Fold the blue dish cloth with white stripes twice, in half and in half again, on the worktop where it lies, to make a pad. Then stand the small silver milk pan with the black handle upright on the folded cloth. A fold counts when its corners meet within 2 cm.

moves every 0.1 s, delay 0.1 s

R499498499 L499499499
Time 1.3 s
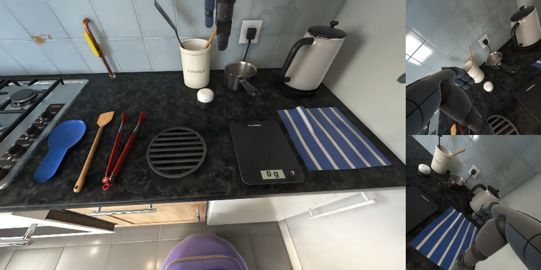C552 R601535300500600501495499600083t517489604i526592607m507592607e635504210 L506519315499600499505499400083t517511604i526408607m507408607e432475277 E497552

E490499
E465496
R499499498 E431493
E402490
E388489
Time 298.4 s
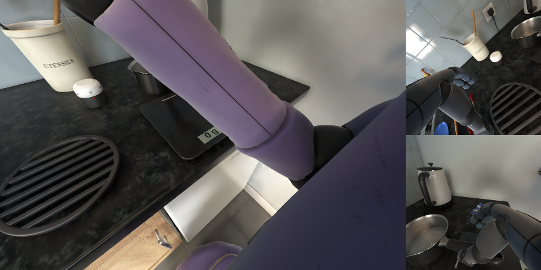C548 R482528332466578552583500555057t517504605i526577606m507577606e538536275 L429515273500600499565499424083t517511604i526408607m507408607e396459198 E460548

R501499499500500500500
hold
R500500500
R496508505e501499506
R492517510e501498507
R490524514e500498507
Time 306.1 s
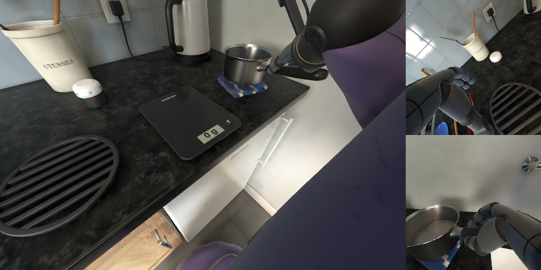C549 R544539338470576558588499547015t517528605i526559606m507559606e583546256 L430519273500600499564499423083t517511604i526408607m507408607e396463198 E460548

R500507498t504527487i500480491m500489496
R500504498
R500501499
R501499499
hold
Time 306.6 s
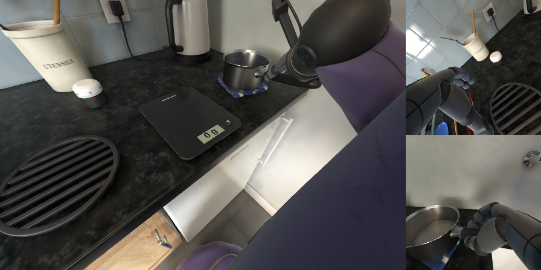C549 R543542338470576558588499548015t517528605i526559606m507559606e584546254 L430519273500600499564499423083t517511604i526408607m507408607e396463198 E460548

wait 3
R501499499
R501501499
R500501498
R500501498
R500501499
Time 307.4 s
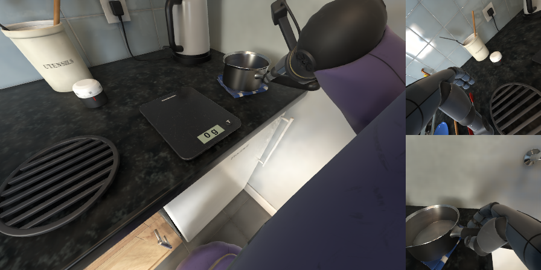C549 R544544337470576558588499547015t517528605i526559606m507559606e584546253 L430519273500600499564499423083t517511604i526408607m507408607e396463198 E460548

R501501499
R501501499
R501501499
R500500499
hold
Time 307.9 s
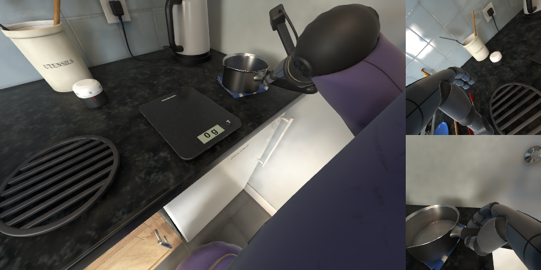C549 R544545338470576558588499547015t516528605i526559606m507559606e585546252 L430519273500600499564499423083t517511604i526408607m507408607e396463198 E460548

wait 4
R501499499
R501500499
R501501498
R501501498
R500501499
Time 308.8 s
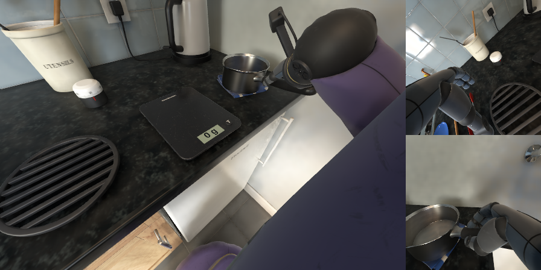C549 R544546338469576558588499547015t517528605i526559606m507559606e585546252 L430519273500600499564499423083t517511604i526408607m507408607e396463198 E460548

R500502499
R501498499501500500500
R501497499
hold
hold
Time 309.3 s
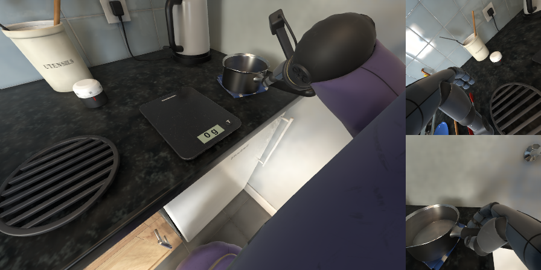C549 R544546337469575559588499547015t517528605i526558606m507559606e585546251 L430519273500600499564499423083t517511604i526408607m507408607e396463198 E460548

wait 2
R500499499499500500500t504525489i500482492m500490496
Rt502512496i500492497m500496498
Rt500499500i500501500m500501500
Rt500497500i500503500m500503500
hold
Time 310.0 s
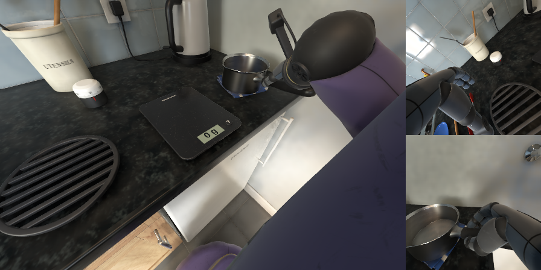C549 R544546337470576558588499547018t516526605i526560606m507560606e585546251 L430519273500600499564499423083t517511604i526408607m507408607e396463198 E460548

hold
Rt500498500i500502500m500502500
R501499500t500487500i500509500m500511500
Rm500512500
Ri500504500m500506500
Rt500495500m500500501
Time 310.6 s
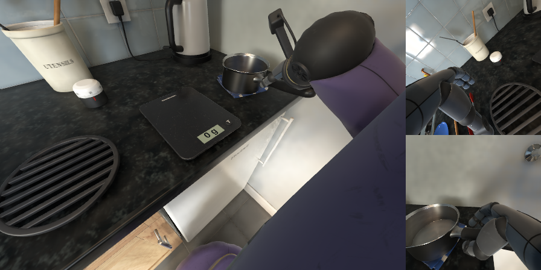C549 R544546338470576558588499547037t516516605i526569606m507569606e585546251 L430519273500600499564499423083t517511604i526408607m507408607e396463198 E460548

hold
Rt501497501i500501501m500501501
Rt501492500i500508500m500508500
hold
Rt500494500
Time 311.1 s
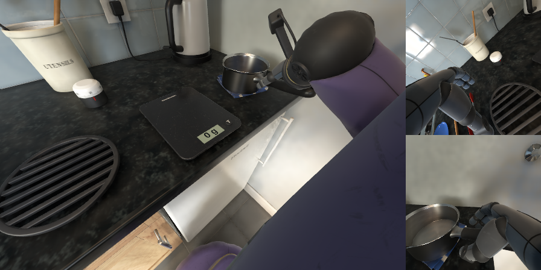C549 R544546338470576558588499548050t517508605i526574607m507574607e585546251 L430519273500600499564499423083t517511604i526408607m507408607e396463198 E460548

Ri500502500m500502500
hold
hold
R500488499e502499511
R499472500e498500521
R497460501499498500500e488501529
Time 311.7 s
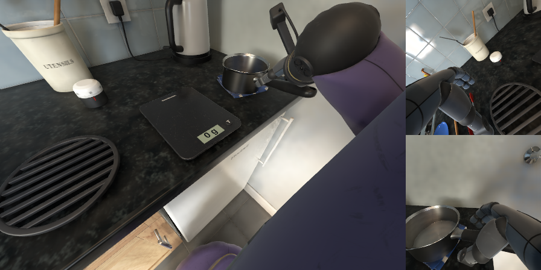C549 R544545338470576558588499547058t517503606i526577606m507577606e585546253 L430519273500600499564499423083t517511604i526408607m507408607e396463198 E460548

R494455501498496498500e475503531
R487461499497493496500e471501531
R480473497496489494500e472499527
R477481496494486492500e476497525
R476483495494485492500e469497519
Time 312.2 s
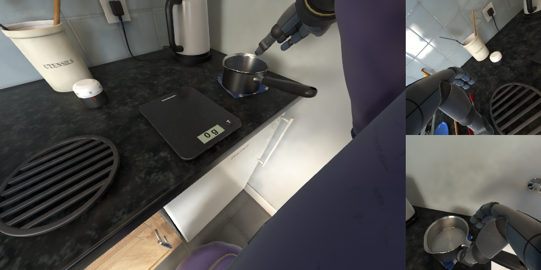C549 R538526337468580551582497557058t517503606i526577606m507577606e575546268 L430519273500600499564499423083t517511604i526408607m507408607e396463198 E460548

R476483495494485492500e455498507
R476484495494486492500e445498498
R479486496495488493500e450495496
R484489497496490495500e462494496
R492493498498494497500e477495498
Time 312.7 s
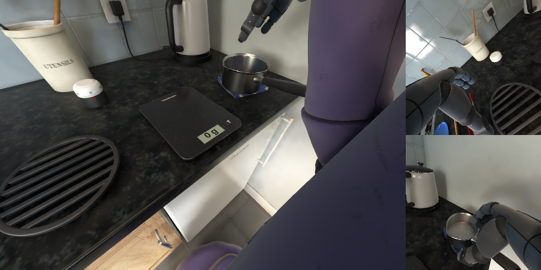C549 R524517335470590532563493578058t517503606i526577606m507577606e552545272 L430519273500600499564499423083t517511604i526408607m507408607e396463198 E460548

hold
hold
hold
R500499499
hold
hold
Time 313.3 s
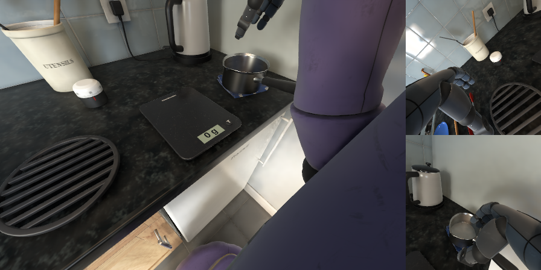C549 R523516334470590530560493580058t517503606i526577606m507577606e546543271 L430519273500600499564499423083t517511604i526408607m507408607e396463198 E460548

hold
hold
hold
hold
hold
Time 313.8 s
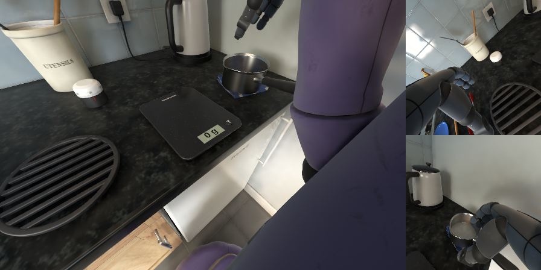C549 R522516334470590530560493580058t517503606i526577606m507577606e546543271 L430519273500600499564499423083t517511604i526408607m507408607e396463198 E460548

hold
hold
hold
hold
hold
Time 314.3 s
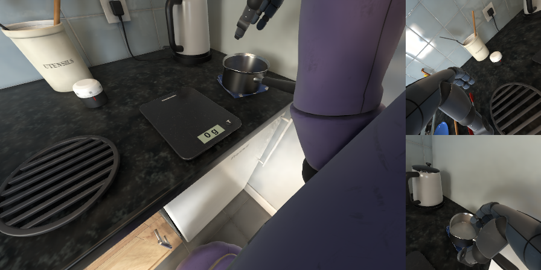C549 R522516334470590530560493580058t517503606i526577606m507577606e546543271 L430519273500600499564499423083t517511604i526408607m507408607e396463198 E460548

done
